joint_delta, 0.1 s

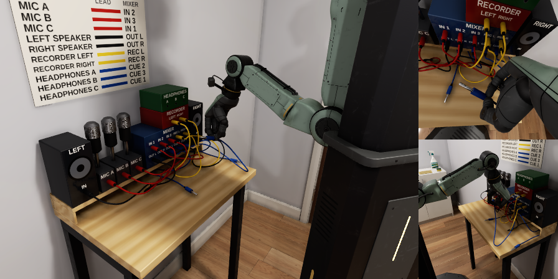R joints -28 -9 123 5 -98 20, 358 208 170, -42 9 -90, 89 23 -39, 0, tips 22 45 129, 26 63 131, 8 54 76, -14 51 67. Torso joints 789. Base. Camera -464 469 539, 88 -25 -39, -27 -96 2

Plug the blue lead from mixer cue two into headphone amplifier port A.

R478506536484467691501t501510495i501491495m500500500r500500500 B500500500
